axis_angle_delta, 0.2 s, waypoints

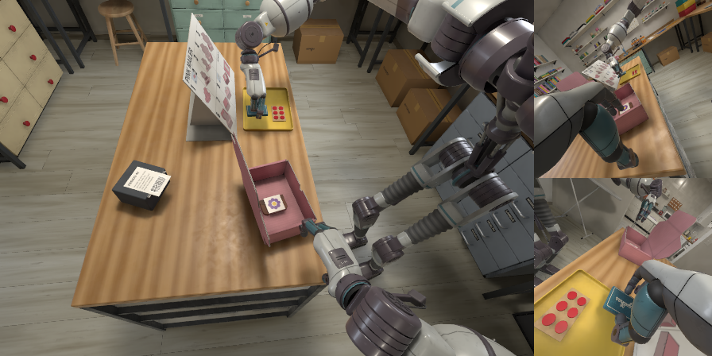R 544 -454 885, 1 2 -100, 16 99 2, 30, tips 25 24 135, 23 96 142, 9 55 79. L 556 146 950, 1 -26 -97, -4 96 -26, 95, tips 21 0 153, 30 -116 155, 6 -116 154. Base. Camera 774 295 1574, -21 -52 -83, -96 29 6

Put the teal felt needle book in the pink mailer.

right position: -0.5 1.8 3.4; rotation: 0.00 0.32 0.95 1.6; gripper: 1.5; thumb: 0.0 0.3 -0.1; index: 0.1 -0.3 -0.1; middle: 0.0 0.0 0.0
left position: 0.0 0.0 0.0; gripper: 9.5; thumb: 0.0 0.0 0.0; middle: 0.0 0.0 0.0
